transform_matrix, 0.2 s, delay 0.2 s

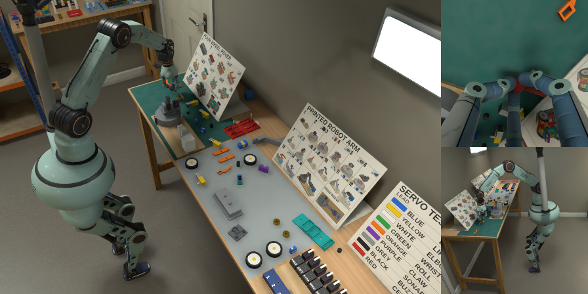R 504 282 914, 8 0 -100, 100 0 8, 8, tips 0 -6 145, 14 7 146, -13 7 146. Base. Camera -24 -1212 2008, 34 63 -70, 88 -48 -1
matrix: 0.002 0.997 0.077 0.504 1.000 -0.002 -0.001 0.282 -0.001 0.077 -0.997 0.914; gripper: 0.008; thumb: 0.000 -0.006 0.145; index: 0.014 0.007 0.146; middle: -0.013 0.007 0.146
base: 0.000 0.000 0.000

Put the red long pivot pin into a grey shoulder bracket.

matrix: 0.002 0.996 0.089 0.449 1.000 -0.002 0.002 0.233 0.002 0.089 -0.996 0.953; gripper: 0.000; thumb: 0.000 0.000 0.142; index: 0.005 0.003 0.141; middle: -0.004 0.002 0.142
